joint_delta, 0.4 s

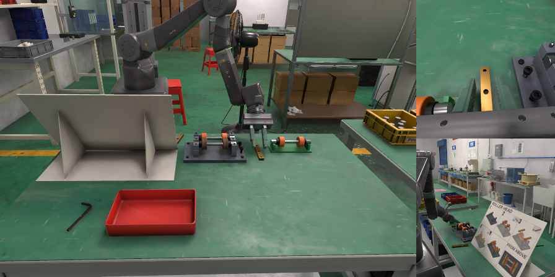R joints -59 71 85 -95 46 -30, 514 455 36, 78 -8 -62, -10 -99 0, 30. Torso joints 532. Base. Camera 1335 141 504, -88 13 -46, 14 99 2

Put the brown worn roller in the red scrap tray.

R523404585490489484540 B500500500
